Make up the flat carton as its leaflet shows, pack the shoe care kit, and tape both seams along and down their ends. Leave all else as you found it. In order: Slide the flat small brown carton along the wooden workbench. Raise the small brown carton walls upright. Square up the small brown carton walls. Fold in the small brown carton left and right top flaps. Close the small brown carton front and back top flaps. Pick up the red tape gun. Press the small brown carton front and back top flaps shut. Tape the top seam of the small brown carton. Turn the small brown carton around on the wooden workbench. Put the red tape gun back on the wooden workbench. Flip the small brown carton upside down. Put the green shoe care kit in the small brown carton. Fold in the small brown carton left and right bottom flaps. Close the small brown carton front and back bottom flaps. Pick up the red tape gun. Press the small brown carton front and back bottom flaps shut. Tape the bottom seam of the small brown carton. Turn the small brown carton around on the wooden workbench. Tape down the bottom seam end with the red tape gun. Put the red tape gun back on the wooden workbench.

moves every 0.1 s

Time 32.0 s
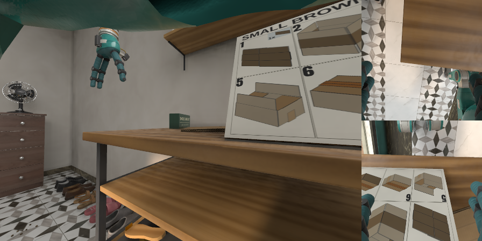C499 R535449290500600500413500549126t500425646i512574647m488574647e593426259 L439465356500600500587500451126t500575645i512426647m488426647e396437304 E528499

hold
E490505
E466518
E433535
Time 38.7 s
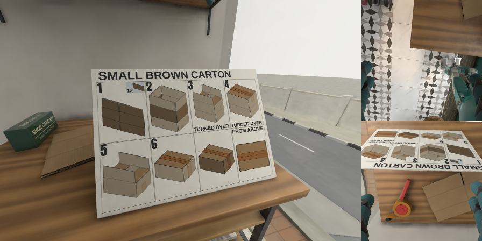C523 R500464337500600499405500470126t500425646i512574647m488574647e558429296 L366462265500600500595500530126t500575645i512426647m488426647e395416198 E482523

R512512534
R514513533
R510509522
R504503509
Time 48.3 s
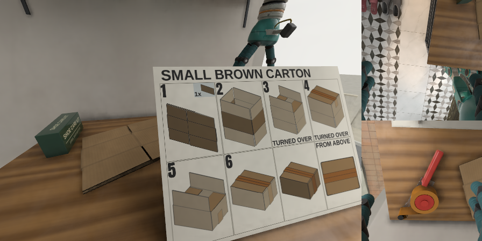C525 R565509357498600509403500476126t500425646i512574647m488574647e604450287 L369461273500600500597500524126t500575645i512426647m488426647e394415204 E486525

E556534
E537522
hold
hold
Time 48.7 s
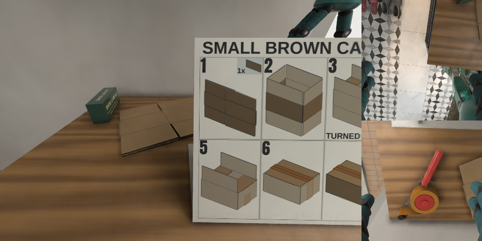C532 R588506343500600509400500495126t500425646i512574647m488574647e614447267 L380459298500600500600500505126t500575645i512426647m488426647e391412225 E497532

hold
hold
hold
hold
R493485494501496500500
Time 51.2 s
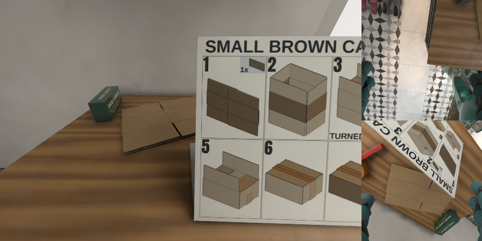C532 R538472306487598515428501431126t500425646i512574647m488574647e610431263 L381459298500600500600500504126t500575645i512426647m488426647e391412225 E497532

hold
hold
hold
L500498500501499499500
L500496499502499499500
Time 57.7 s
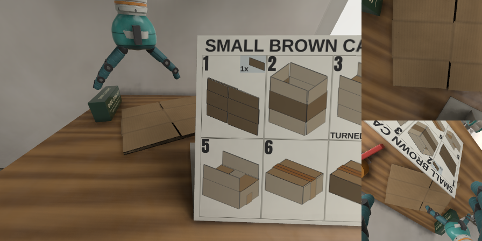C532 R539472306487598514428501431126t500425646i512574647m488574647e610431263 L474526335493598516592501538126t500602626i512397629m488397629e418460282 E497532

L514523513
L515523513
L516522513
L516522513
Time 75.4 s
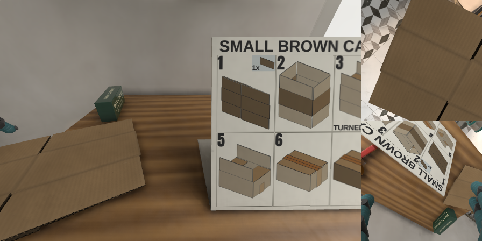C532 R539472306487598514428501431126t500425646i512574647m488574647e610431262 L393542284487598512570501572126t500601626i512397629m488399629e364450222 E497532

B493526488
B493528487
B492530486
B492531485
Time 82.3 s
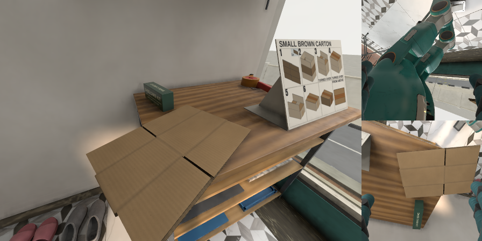C532 R539471306487598514428501431126t500425646i512574647m488574647e610431263 L432553240561562451534535587126t500575645i512426647m488426646e363464226 E497532

L535488485477479482500
L533487492477478482500e499522494
L530487498477477482500
L525488505477475483500
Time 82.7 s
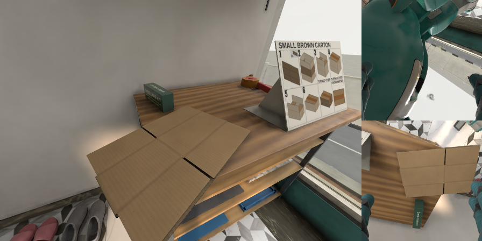C532 R539472306487598515428501431126t500425646i512574647m488574647e610431262 L447547238588526461518558579126t500575645i512426647m488426646e363474224 E497532

L521491510477474485500
L515493515478474486500
L508496519479474486500
L503501521479474488500
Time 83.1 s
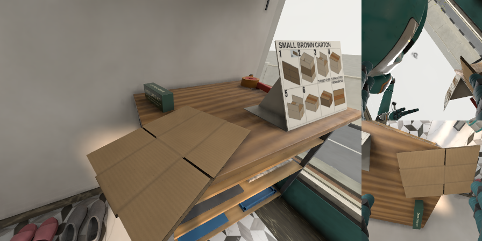C532 R539472306487598514428501431126t500425646i512574647m488574647e610431262 L453544245599501490506577563126t500575645i512426647m488426646e362483220 E497532

L498506521480475489500
L494510520481475490500
L489513519481476492500
L486516517482477493500
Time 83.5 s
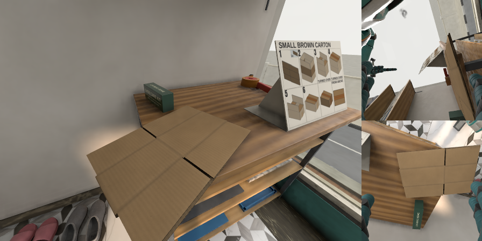C532 R539472306487598514428501431126t500425646i512574647m488574647e610431262 L449548256594489532499594535126t500575645i512426647m488426646e363490214 E497532

L484519514484479494500
L484520510486481495500
L484519508487482496500
L484519506488484497500
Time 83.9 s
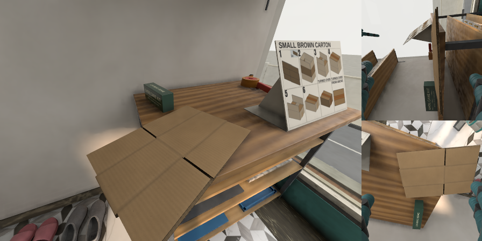C532 R539472306487598514428501431126t500425646i512574647m488574647e610431262 L442557261581493559499599514126t500575645i512426647m488426646e363496208 E497532

L485517503489487498500e501505493
L487515502491489499500
L490512501494491499500
L493509500496494499500
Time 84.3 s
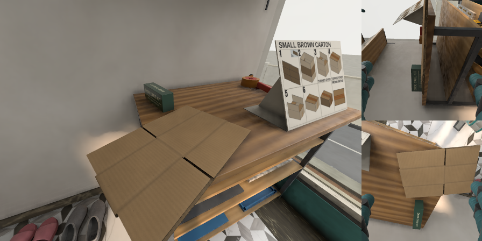C532 R539472306487598514428501431126t500425646i512574647m488574647e610431262 L437563262572498570500600503126t500575645i512426647m488426646e364498205 E497532

L496505499497496499500
L498502500
hold
hold
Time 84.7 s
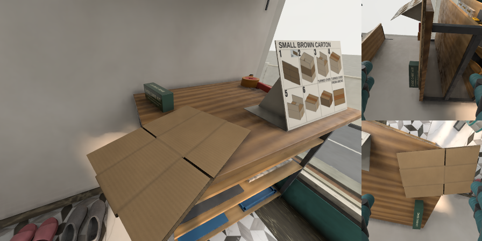C532 R539472306487598514428501431126t500425646i512574647m488574647e610431262 L435564262569500572500600500126t500575645i512426647m488426646e364498204 E497532

hold
L511500507t500493500i500507500m500507500
L521500515t500488500i500512500m500512500
L525499518t500488500i500511500m500511500
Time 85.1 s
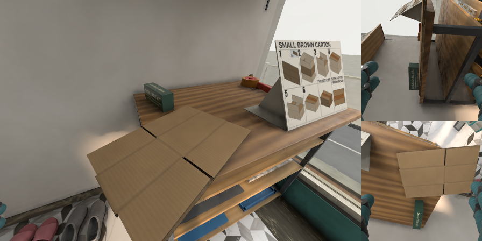C532 R539472306487598514428501431126t500425646i512574647m488574647e610431262 L441564266569499572501600500113t500566646i512436647m488435647e365501205 E497532

L524500517t500491500i500510500m500511500
L524500518t500493500i500510500m500511500
L525499518t500495500i500510500m500511500
L525499518t500495500i500510500m500511500e508514511
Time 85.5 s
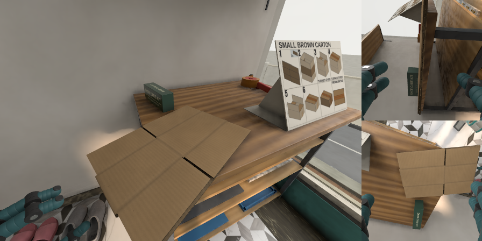C532 R539472306487598514428501431126t500425646i512574647m488574647e610431262 L451564272569499572501600500094t500557646i512446647m488447647e368507208 E497532

L523500517t500494500i500510500m500511500
L515501510t500493500i500510500m500504500
L505500503t500492500i500504500m500505500
L500500500t500491500i500504500m500504500
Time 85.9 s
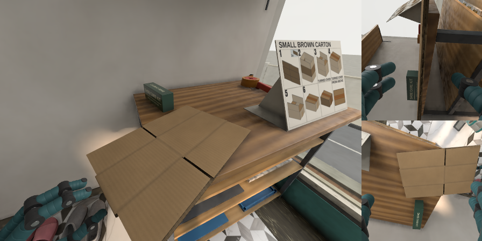C532 R539472306487598514428501431126t500425646i512574647m488574647e610431262 L457564277569499572500600500075t500548646i512457647m488456647e370511211 E497532

Lt500501500m500502500
Lt500492500i500511499m500510499
Lt500499500i500501500m500501500
Lt500496500
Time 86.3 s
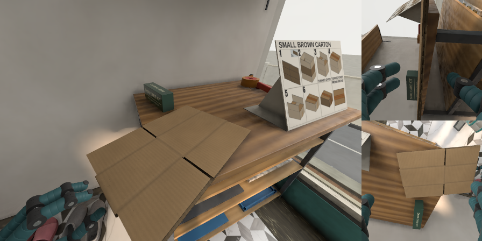C532 R539472306487598514428501431126t500425646i512574647m488574647e610431262 L457564277569500572500600500065t500544646i512462647m488461647e370511211 E497532

L503500504i500496500
L510501511
L515501516
L517501517
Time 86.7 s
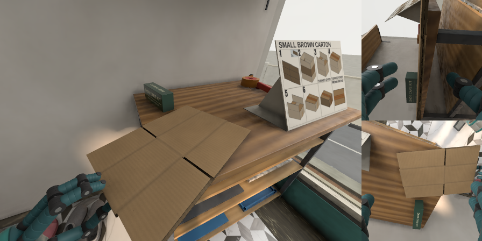C532 R539472306487598514428501431126t500425646i512574647m488574647e610431262 L462564282569499572500600500067t500543646i512459647m488459647e372514213 E497532

L517500517
L517500517
L516500518
L516500518e510509513
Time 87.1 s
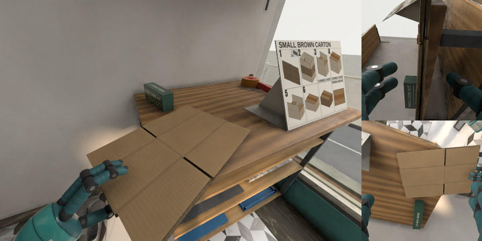C532 R539472306487598514428501431126t500425646i512574647m488574647e610431262 L469564290569499572501600500067t500543646i512459647m488459647e377519217 E497532

L516500517
L516501517
L513501514
hold
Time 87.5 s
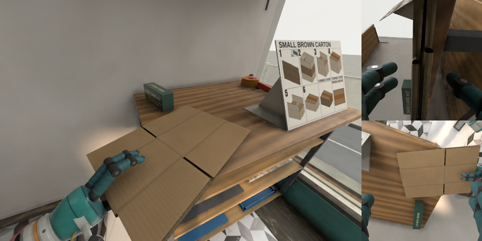C532 R539472306487598514428501431126t500425646i512574647m488574647e610431262 L475565296569499572501600500067t500543646i512459647m488459647e382523222 E497532

hold
hold
L500500500t500495500i500505500m500505500
hold
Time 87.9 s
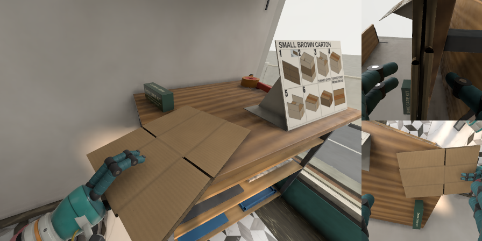C532 R539472306487598514428501431126t500425646i512574647m488574647e610431262 L475565296569500572500600500062t500540646i512461647m488461647e382523222 E497532

Lt500495500i500505500m500505500
Lt500495500i500505500m500505500
Lt500495500i500505500m500505500
Lt500494500i500505500m500505500
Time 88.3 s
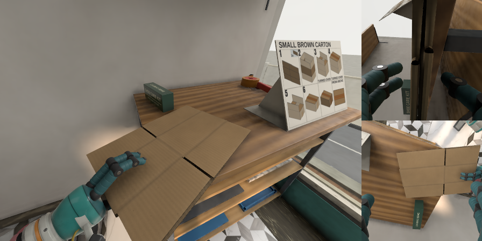C532 R539472306487598514428501431126t500425646i512574647m488574647e610431262 L475565296569500572500600500050t500534646i512467647m488467647e382523222 E497532

Lt500494500i500505500m500505500
Lt500494500i500506500m500506500
Lt500494500i500506500m500506500
Lt500494500i500506500m500506500
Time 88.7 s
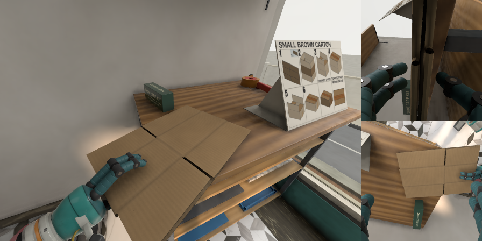C532 R539472306487598514428501431126t500425646i512574647m488574647e610431262 L475565296569500572500600500037t500527646i512473647m488473647e382523222 E497532

Lt500494500i500506500m500506500
Lt500494500i500506500m500506500
Lt500494500i500506500m500506500
Lt500494500i500506500m500506500
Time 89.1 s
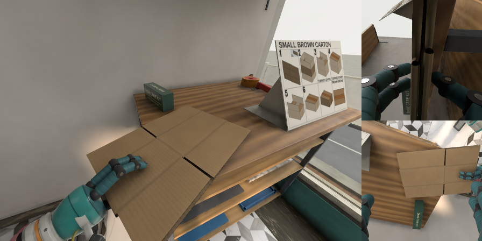C532 R539472306487598514428501431126t500425646i512574647m488574647e610431262 L475565296569500572500600500022t500520646i512480647m488480647e382523222 E497532

Lt500494500i500506500m500506500
Lt500494500i500506500m500506500
Lt500494500i500506500m500506500
Lt500494499i500501499m500501499
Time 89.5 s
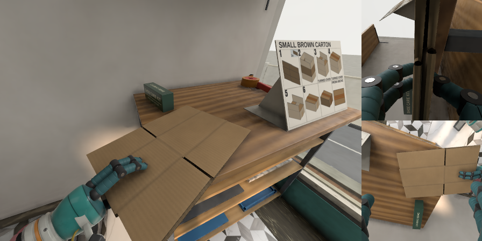C532 R539472306487598514428501431126t500425646i512574647m488574647e610431262 L475564296569499572501600500011t500513646i512485647m488485647e382523222 E497532

Lt500494499i500500499m500500499
Lt500494499
Lt500496498i500506498m500506498
Lt500487493i500515495m500515495
Lt500478486i500523490m500523490
Lt500475484i500523489m500523489
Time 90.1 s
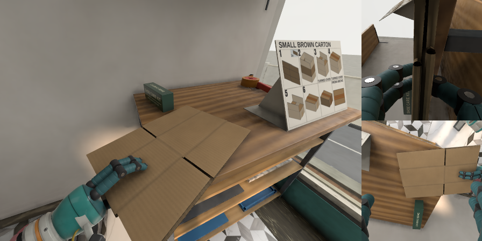C532 R539472306487598514428501431126t500425646i512574647m488574647e610431262 L475565296569499572501600500004t500508644i512486646m488486646e382523222 E497532

hold
Lt500476485
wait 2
L499497500
L499492500
L500485500
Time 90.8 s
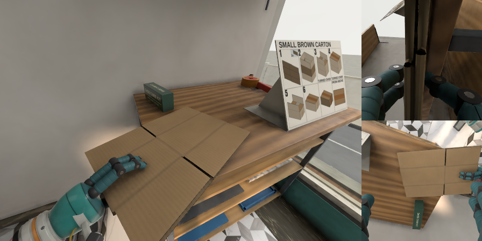C532 R539472306487598514428501431126t500425646i512574647m488574647e610431262 L475562296569500572500600500004t500507644i512487646m488486646e381522222 E497532

L501481500501500501500
L500479500504500504500
L499479500507501508500
L498480502509502510500e492489501
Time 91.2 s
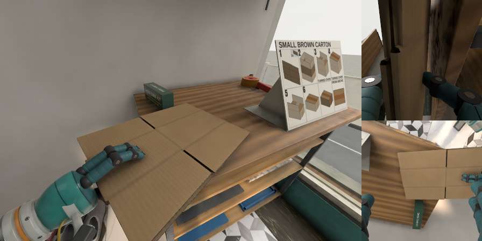C532 R539472306487598514428501431126t500425646i512574647m488574647e610431262 L475554296570501572492599507004t500507644i512486646m488486646e378520219 E497532

L498480504510503510500
L498480505511504509500
L498481506510504509500
L497482508510504509500
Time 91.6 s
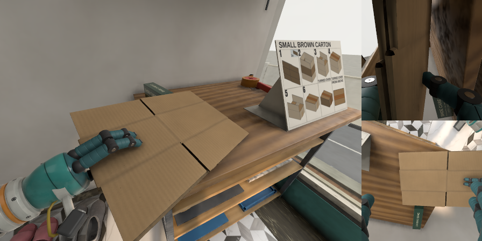C532 R539472306487598514428501431126t500425646i512574647m488574647e610431262 L474545298574500568479595522004t500507644i512486646m488486646e375514221 E497532

L496481509511505509500
L496482510511506509500
L496483510510507508500
L496483511510508508500
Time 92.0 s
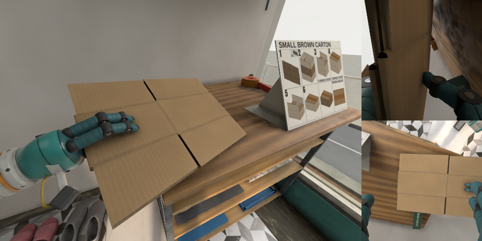C532 R539472306487598514428501431126t500425646i512574647m488574647e610431262 L473538302580500560470587539004t500507644i512486646m488486646e372506227 E497532

L495483512511508508500
L495484513512508507500t500477487i500523489m500523489
L495486514512508507500
L496486514512509507500
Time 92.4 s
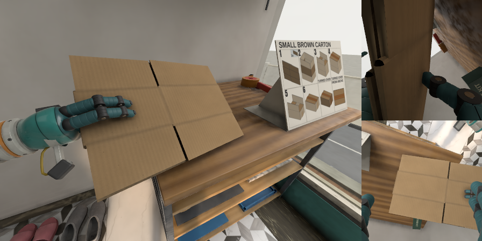C532 R539472306487598514428501431126t500425646i512574647m488574647e610431262 L471531308587500550467575558004t500507644i512486646m488486647e371495236 E497532

L495486515512509507500
L494487515512509506500
L495489514512509505500
L495490514512509505500
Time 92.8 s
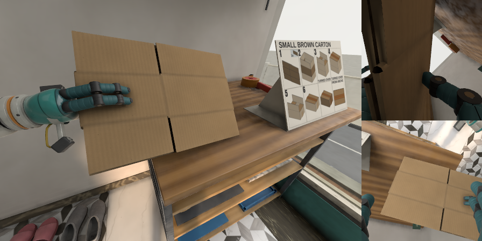C532 R539472306487598514428501431126t500425646i512574647m488574647e610431262 L469526314593500538470560574004t500507644i512486646m488486647e372486244 E497532

L495490514513509505500
L495492513513509504500
L495493513513508504500
L495493513513508503500
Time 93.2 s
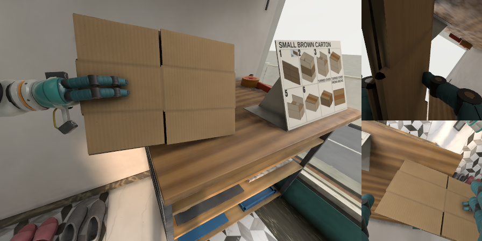C532 R539472306487598514428501431126t500425646i512574647m488574647e610431262 L467522319597500525477542588004t500507644i512486646m488486647e376483250 E497532

L496493513513508503500e511496517
L496495513513508503500
L496497513514508502500
L496499512514507501500
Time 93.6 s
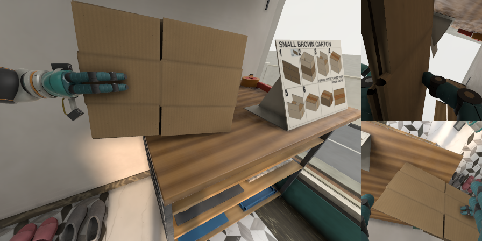C532 R539472306487598514428501431126t500425646i512574647m488574647e610431262 L465520325599500513487522597004t500507644i512486646m488486647e381482257 E497532

L497501511513506501500
L497503510513506501500
L497504509513505500500
L498505508510505500500
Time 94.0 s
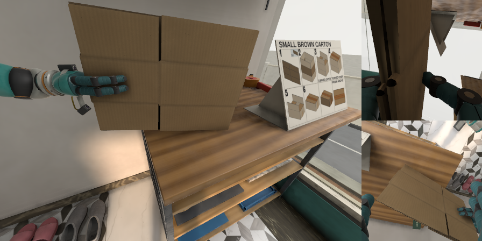C532 R539472306487598514428501431126t500425646i512574647m488574647e610431262 L463522328600500504496504600004t500507644i512486646m488486647e387486262 E497532

L498506507506504500500
L499506506503503500500
L499506504501503500500
L500506503
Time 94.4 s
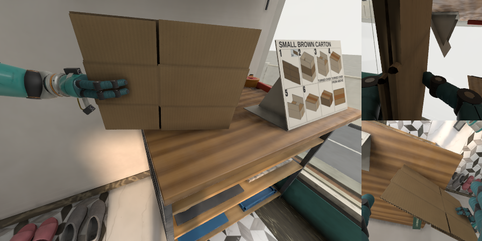C532 R539472306487598514428501431126t500425646i512574647m488574647e610431262 L463524331600500499501499600004t500507644i512486646m488486647e393489266 E497532

L500506502
hold
L500501500
L500500500500501500500
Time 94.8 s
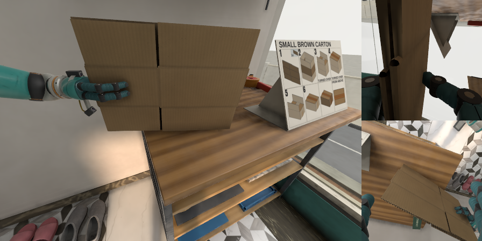C532 R539472306487598514428501431126t500425646i512574647m488574647e610431262 L463526331600500499501500600004t500507644i512486646m488486647e394490267 E497532

hold
Lt500478487i500523489m500524488
R501501500499501500500t500504500i500496500m500496500
R505503501495504502500t500512500i500488500m500488500
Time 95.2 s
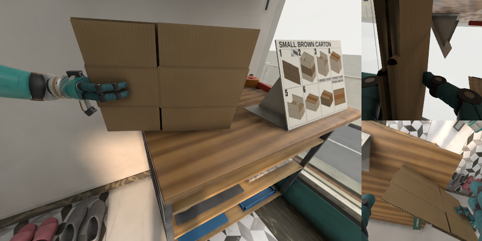C532 R539472306487598513427500432126t500428646i512571647m488571647e610431263 L463526331600500498502500600004t500507644i512486646m488486647e395490267 E497532

R509506503491508504500 L500500500500501500500
R511508503488510505500t500510499i500490499m500490499
R510509503488510505500t500507500i500489500m500489500 L501500500499501500500
R510508503488510505500t500506500i500489500m500489500 L500500499499502500500
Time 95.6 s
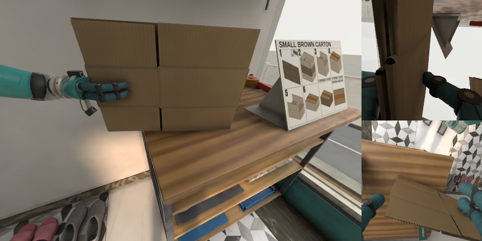C532 R543475307481598499419483444098t500441646i512556647m488556647e612434263 L463526331600500497503500600004t500507644i512486646m488486647e396491267 E497532

R511507503488509505500t500506500i500488500m500488500 L500500498500502500500
R511508503489509505500t500506500i500489500m500489500
R510508503489510505500t500507500i500488500m500488500 L500500499500501500500
R510508503488510505500t500508500i500495500m500495500 L500500499500502500500
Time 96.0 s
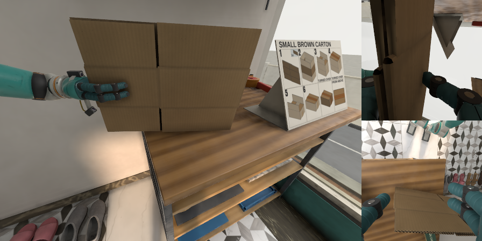C532 R547479308472595485414468461076t500449646i512542647m488542647e613438263 L463526330600500495505500600004t500507644i512486646m488486647e396491268 E497532

R511508503488510505500t500509500i500495500m500495500
R511508503488510505500t500509500i500496500m500496500 L501500499500502500500
R511509503488510505500t500504500i500499500m500499500
R511509503488510505500t500505499i500493499m500493499e503506499 L500500499500501500500
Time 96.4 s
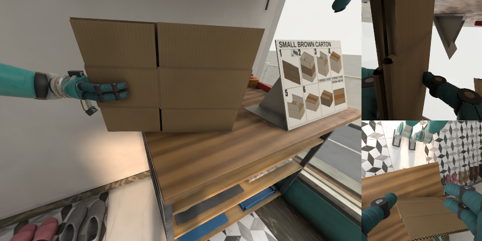C532 R552482309461588473412456481065t500457646i512539647m488539647e615442263 L463526330600500493507500600004t500507644i512486646m488486647e398491269 E497532

R511509502489509505500t500502500i500499500m500499500 L500499498500502500500
R511508502489509505500t500506499i500495499m500495499
R511509503488510505500t500502500i500502500m500502500 L500501499499501500500
R511508503488510505500 L500500500499501500500
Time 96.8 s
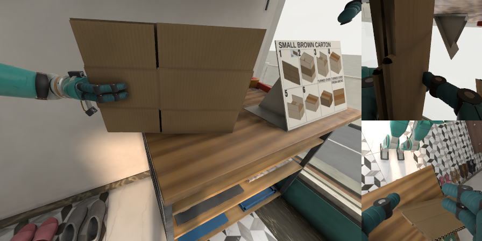C532 R556486310452581466414448500057t500462645i512535646m488535646e617446263 L463526330600500491509500600004t500507644i512486646m488486647e399492269 E497532

R511508502488510505500 L500500499500502500500
R511509502488509505500
R511509502488509505500 L501500499500501500500
R511509502488510505500 L500499500500501500500
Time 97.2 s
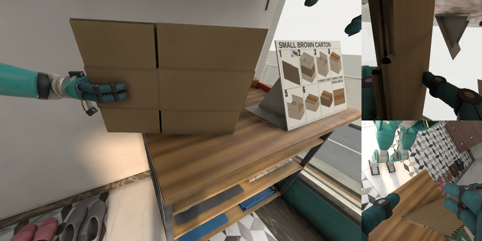C532 R561489311439568460421443524059t500461645i512538646m488538646e618450263 L463526329599500489511500599004t500507644i512486646m488486647e399492269 E497532

R511508502489510505500 L500500500500502500500
R511508502489510505500
R511509502488510505500 L500501499
R511509501488510505500 L500502499
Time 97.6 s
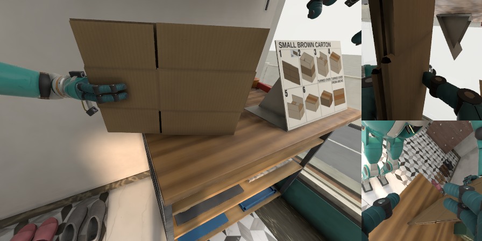C532 R566493312428556459431444546059t500461645i512538646m488538646e620455262 L463527329599500487513500599004t500507644i512486646m488486647e401492270 E497532

R510510501488509505500 Lt500479488m500525487
R504513503489509505500 L500502500
R497517506489509505500e501520503
R494518508489509505500 L500502500
